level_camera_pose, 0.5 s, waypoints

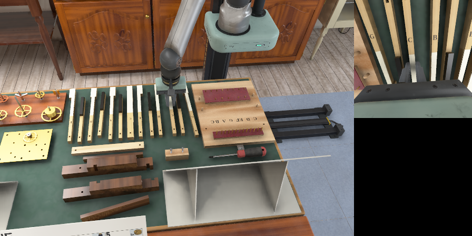R -6 867 812, 0 100 1, -99 0 -11, 12. Base. Camera 891, 2 76 65, 100 -2 0
R498717453500600501401500489012 B500500500

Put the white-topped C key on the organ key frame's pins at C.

R503701453500600501401500489000
